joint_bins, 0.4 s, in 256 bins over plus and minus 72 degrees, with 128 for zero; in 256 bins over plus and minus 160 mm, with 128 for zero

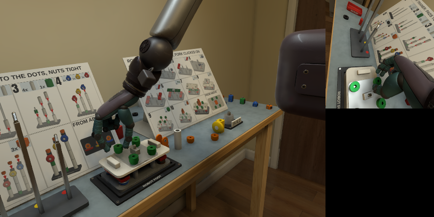R joints 21 65 36 109 -3 -7 -59, 491 167 84, -2 1 -100, 60 80 0, 28, tips 15 25 124, 23 69 125, 6 68 125, -10 41 65, -22 39 59. Torso joints 866. Base. Camera 52 398 329, 71 -63 -31, -68 -73 -6

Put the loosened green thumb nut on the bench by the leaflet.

97 125 124 129 214 78 153 75 128 128 128 128 128 128 128 128 128 128 127 129 128 128 128 128 128 128 128
